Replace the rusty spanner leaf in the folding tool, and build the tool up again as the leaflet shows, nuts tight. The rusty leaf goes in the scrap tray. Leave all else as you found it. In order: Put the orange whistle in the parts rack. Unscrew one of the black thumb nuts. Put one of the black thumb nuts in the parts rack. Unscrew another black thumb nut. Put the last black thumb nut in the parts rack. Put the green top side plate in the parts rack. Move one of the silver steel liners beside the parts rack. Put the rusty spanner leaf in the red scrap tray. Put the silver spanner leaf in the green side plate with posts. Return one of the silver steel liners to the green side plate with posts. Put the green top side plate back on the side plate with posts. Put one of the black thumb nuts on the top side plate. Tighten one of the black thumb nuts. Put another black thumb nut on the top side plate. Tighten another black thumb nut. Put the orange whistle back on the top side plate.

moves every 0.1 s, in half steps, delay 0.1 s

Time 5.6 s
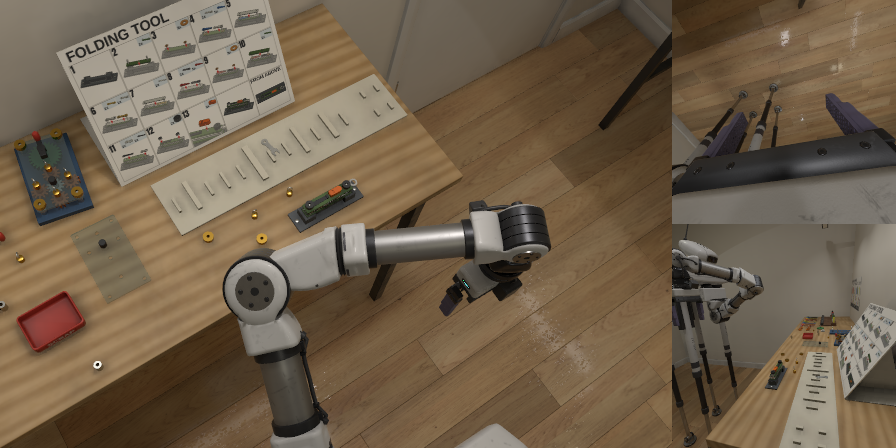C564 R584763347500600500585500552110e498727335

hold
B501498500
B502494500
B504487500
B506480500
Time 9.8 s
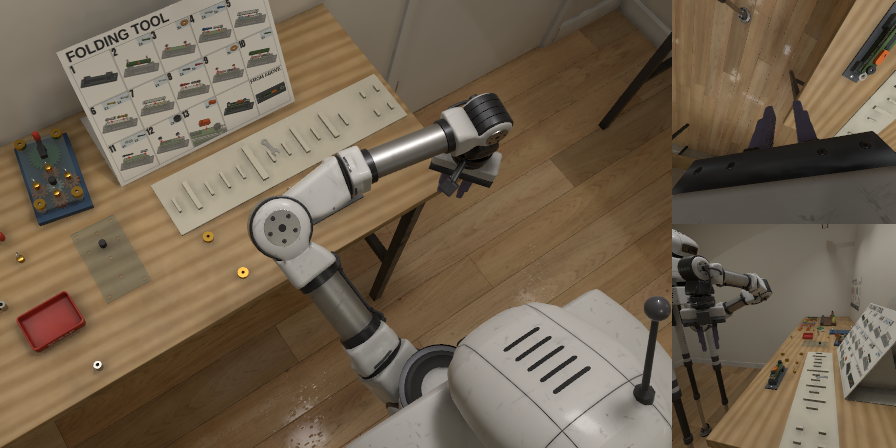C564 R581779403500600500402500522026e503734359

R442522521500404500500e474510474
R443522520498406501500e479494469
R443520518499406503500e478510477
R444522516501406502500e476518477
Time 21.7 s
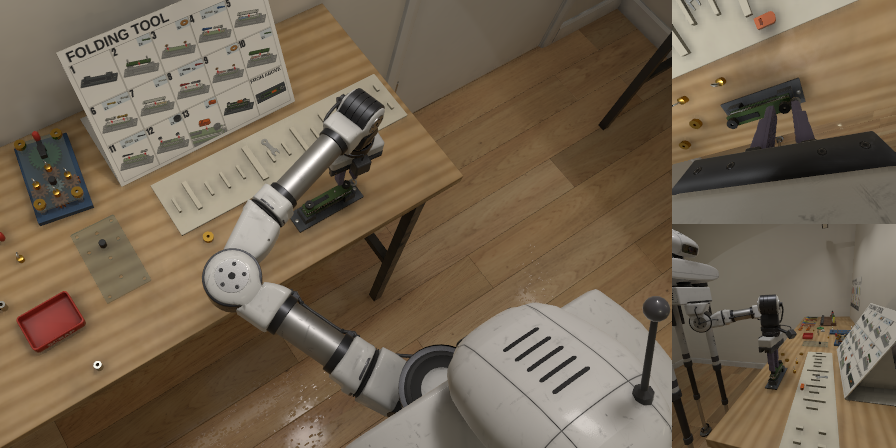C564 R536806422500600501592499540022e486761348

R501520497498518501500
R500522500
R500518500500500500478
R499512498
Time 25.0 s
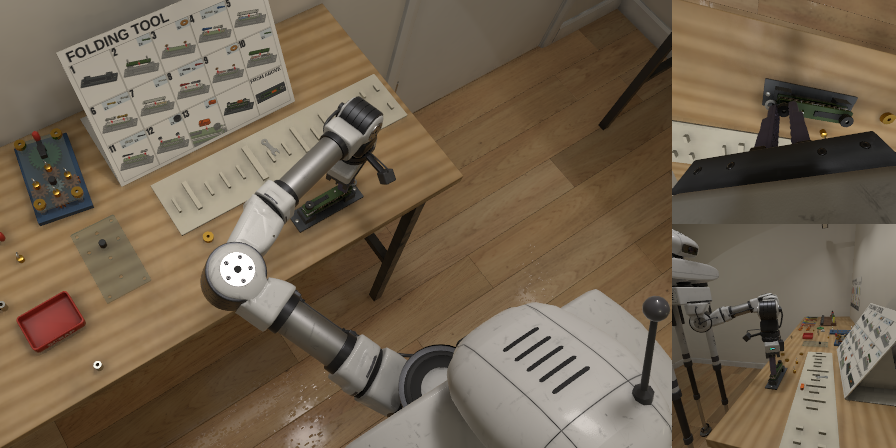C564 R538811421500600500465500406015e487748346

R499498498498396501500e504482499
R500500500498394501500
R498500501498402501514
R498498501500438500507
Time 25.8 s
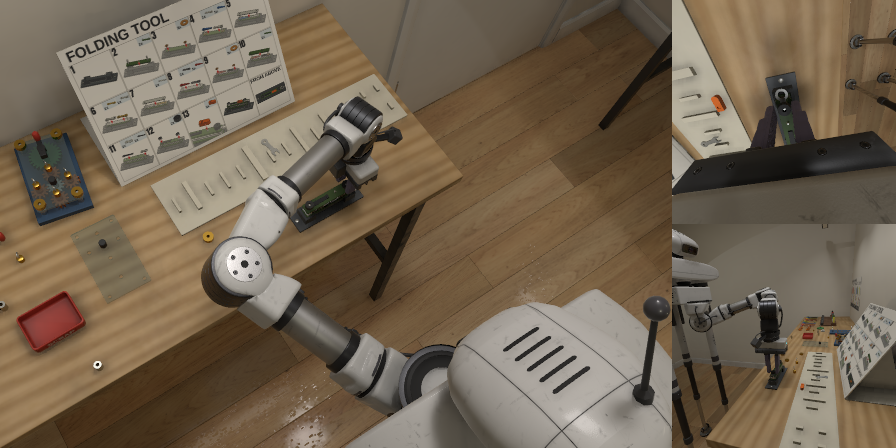C564 R537810422501600500557500418022e488743345

R500500500500508500500
R502500499500546500500
R502502499500588500500
R502502499500608500500
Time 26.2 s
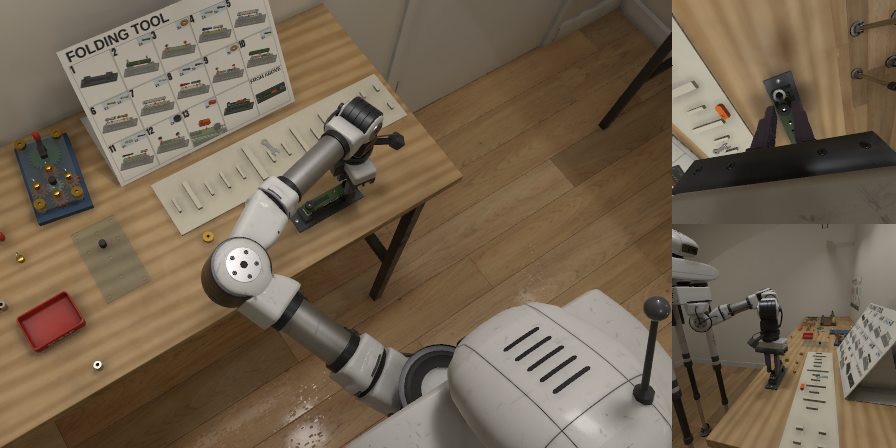C564 R537810422500600500536500407022e488744345

R500500500500610500500
R500500500500610500500e495528504
R501500502500612500500
R501500502500612500500
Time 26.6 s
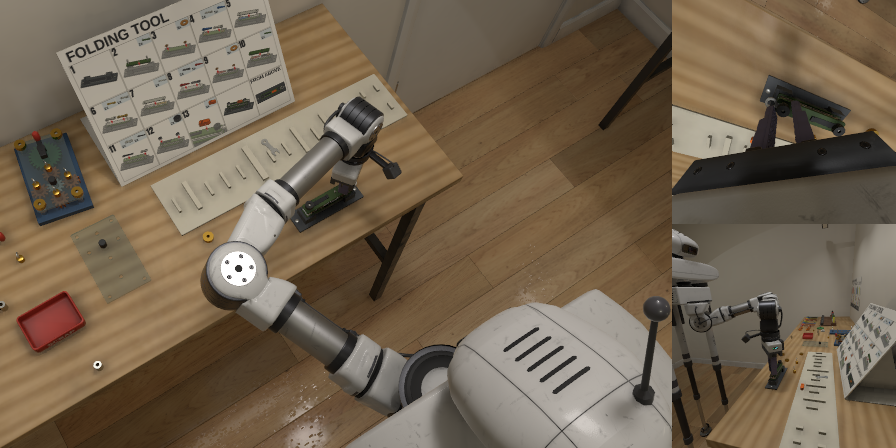C564 R538811421500600499456500410022e487749346

R500500500500612500500
R500500500502612499500
R500500500500610500500
R498500501500610500500
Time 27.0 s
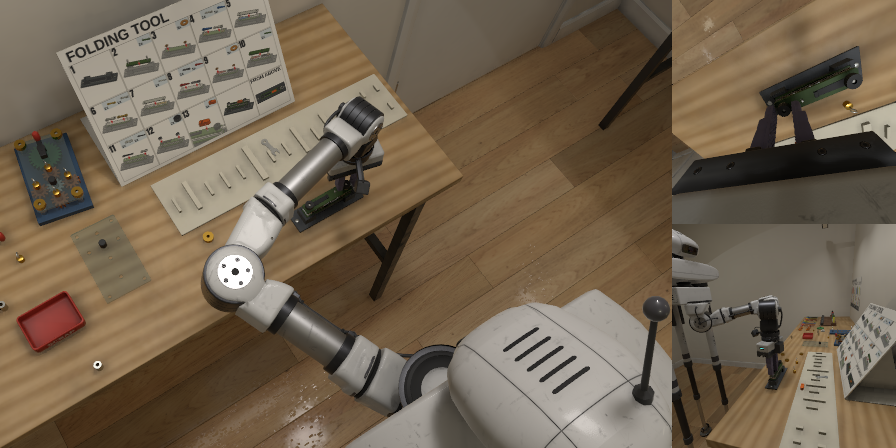C564 R538811421500600500404500473022e486753346

R500500500500612500500
R499500498500612500500
R500500500500612500500
R500500500500610500500e500520504
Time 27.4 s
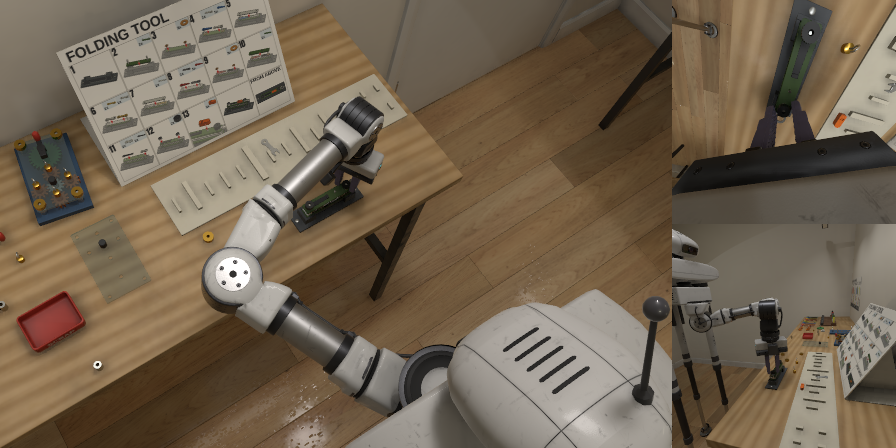C564 R537810420500600500415500553022e486756347

R500500500500610500500
R500500500500612500500
R500498500500612500500
R502500499500612500500
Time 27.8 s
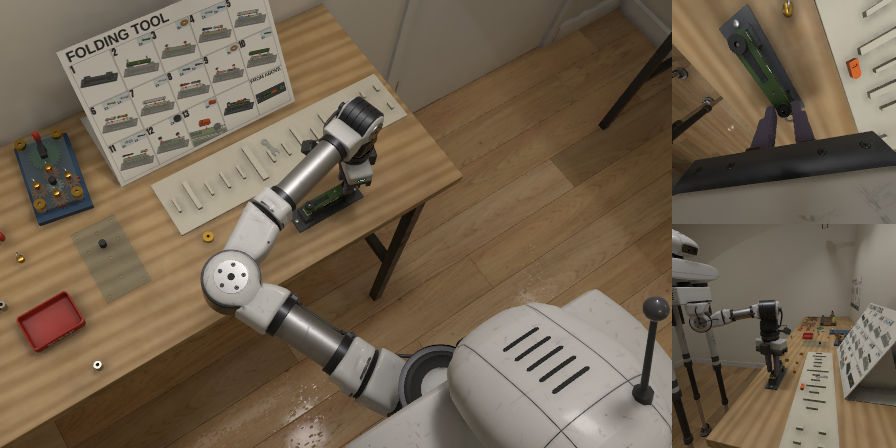C564 R537810421500600500482500598022e486760347

R502502499500612500500
R500500500500610500500
R501500502500610500500
R501500502500612500500
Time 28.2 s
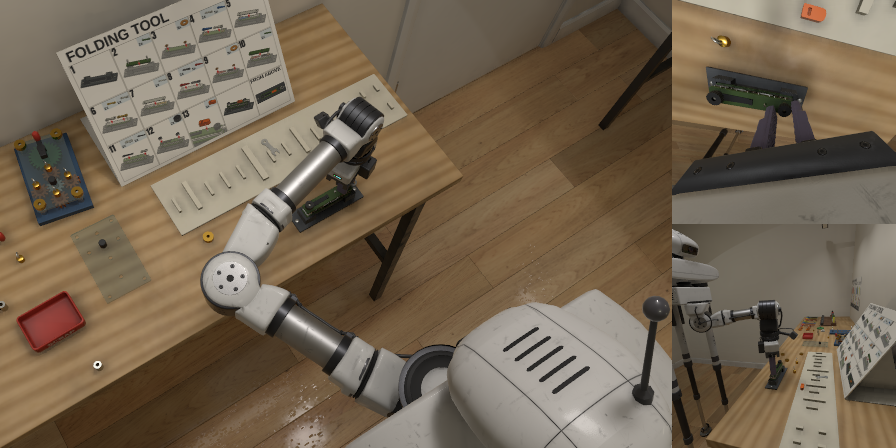C564 R537810421500600500561499580022e486762347

R500502500500612500500e502516506
R500500500500612500500
R500500500500604500500
R500500500500564500500
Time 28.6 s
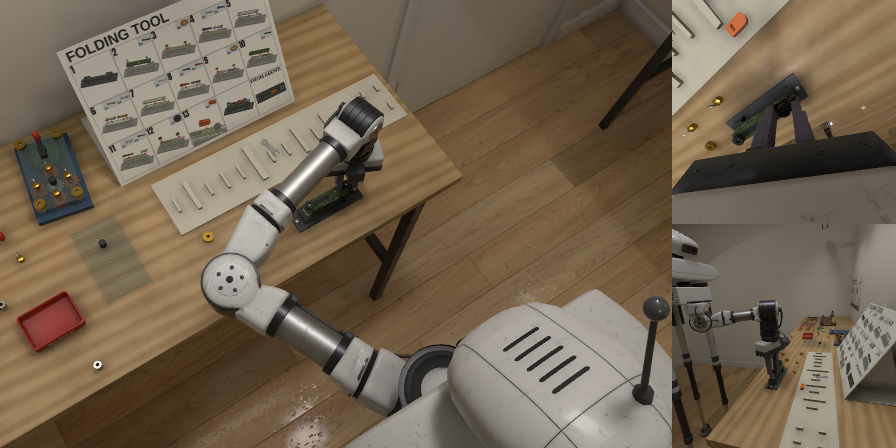C564 R537811422501600500600499499022e486765348

R500500500500522500500
hold
R500500500500500500478
hold
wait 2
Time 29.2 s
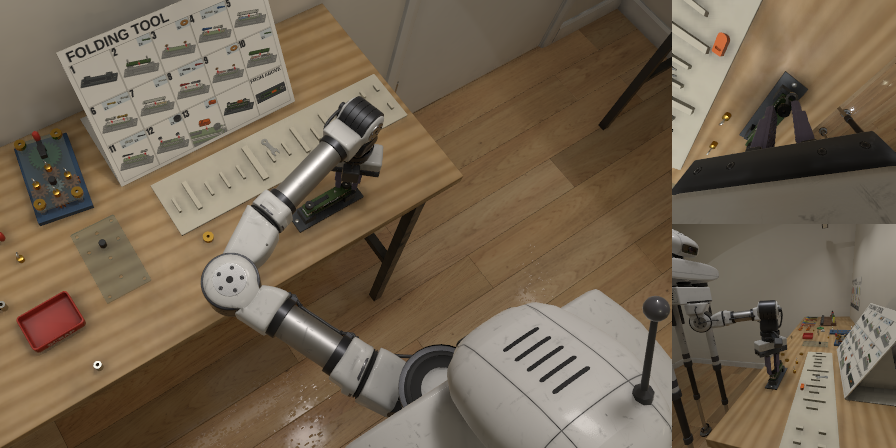C564 R537811422501600500599499489022e486765348

hold
hold
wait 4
R500500500500454500500
R499500498500408500500
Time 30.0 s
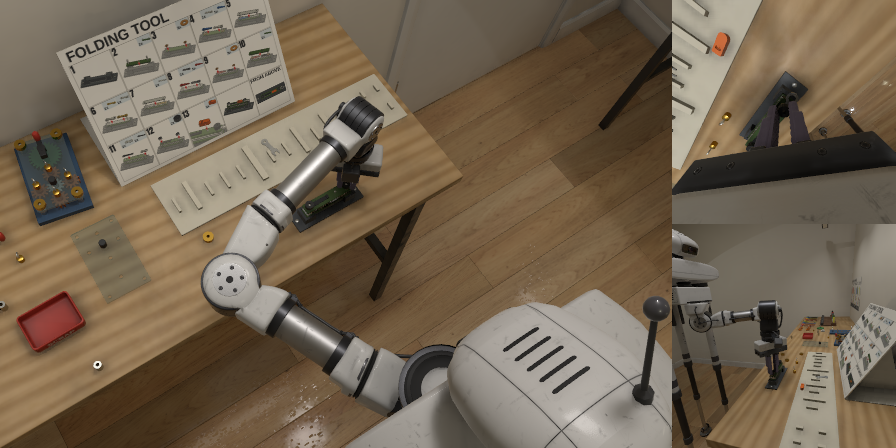C564 R537811422501600500599499489015e486765348

R499498498500390500500
R500498500500388500500
R500498500498388501500e500496500
R499500498498388501500
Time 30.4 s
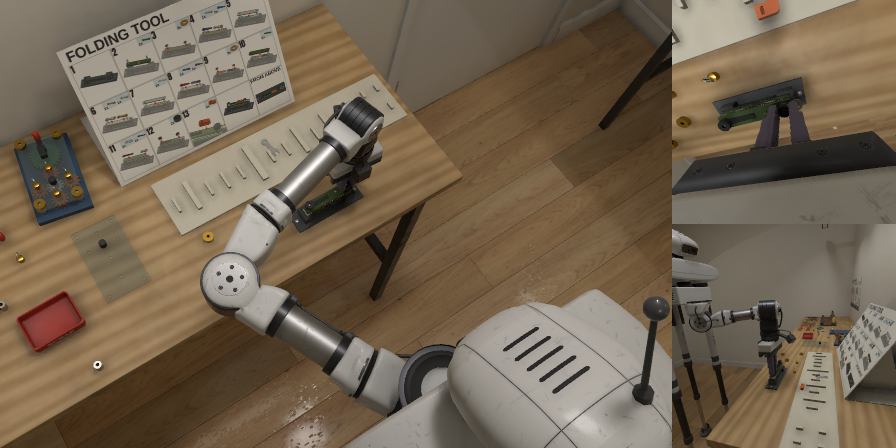C564 R537810421501600501580499560015e486763347

R500500500500390500500
R500500500500390500500
R500500500500388500500
R500498500500388500500
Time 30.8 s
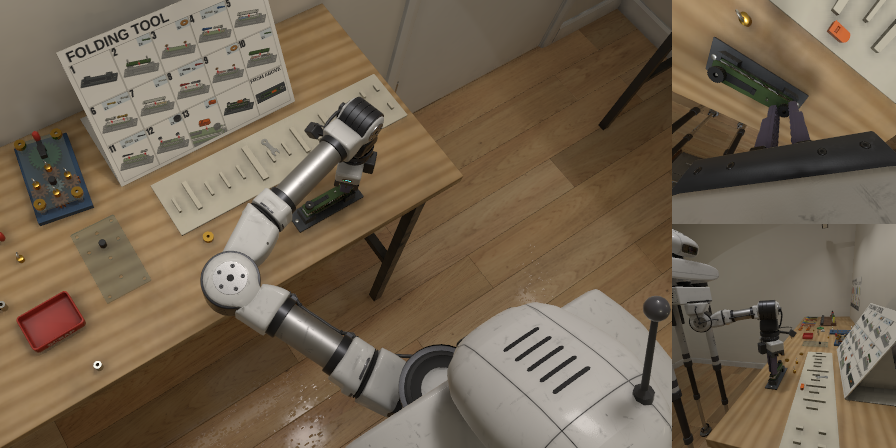C564 R537811421500600500509500600015e486761347

R500500500500388500500
R500500500500388500500
R500500500500390500500e499494498
R500500500500390500500
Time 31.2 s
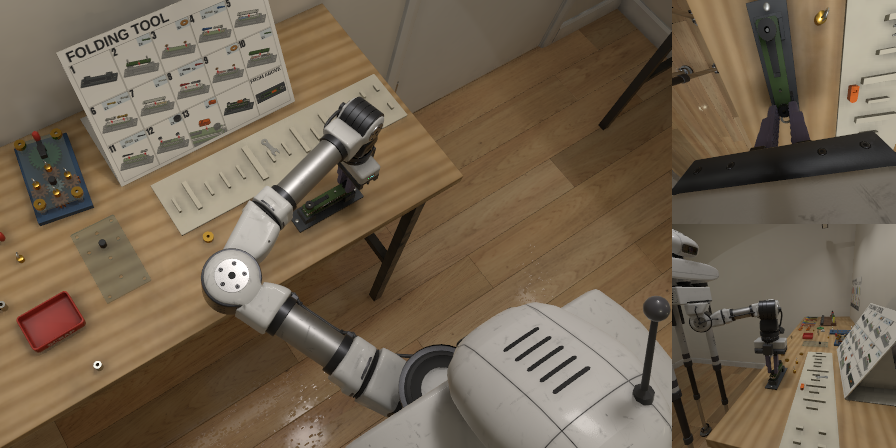C564 R537810420500600500432500573015e486758347

R500500500500388500500
R501500502500388500500
R501500502500388500500
R500500500500388500500
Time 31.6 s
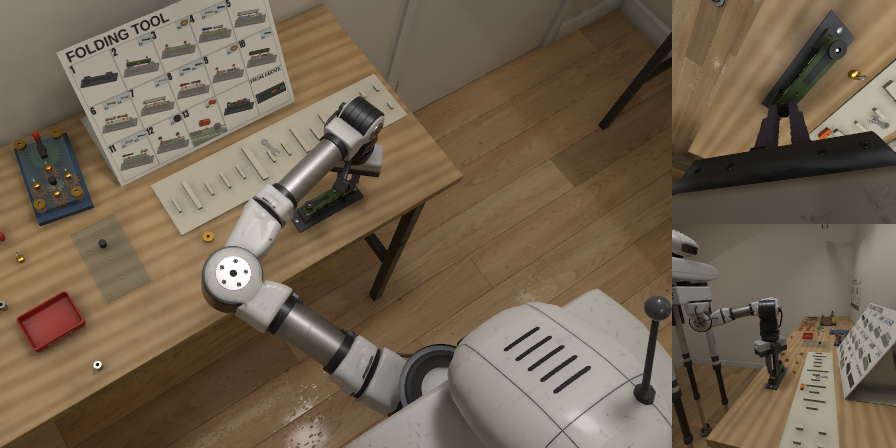C564 R538810421500600500400500499015e486755347

R500498500500388500500
R500498500501390502500
R500498500501390502500
R500498500500388500500e503484497
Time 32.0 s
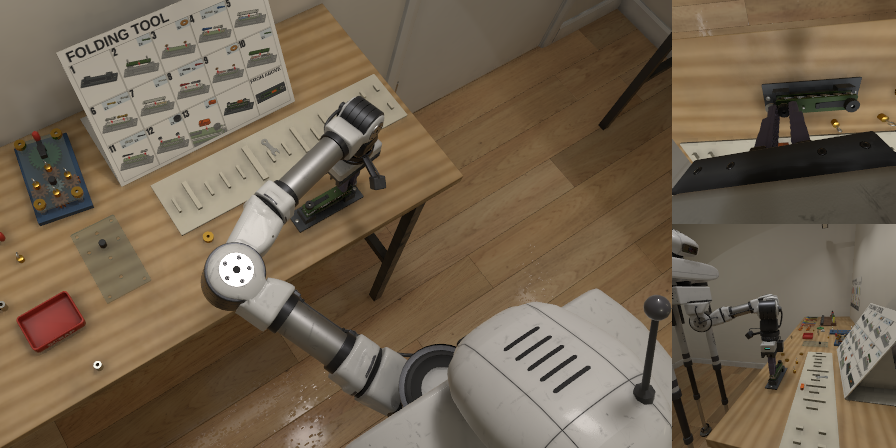C564 R538810421500600499434499425015e487751346

R500498500500388500500
R500500500500388500500
R500500500500388500500
R500498500500396500515
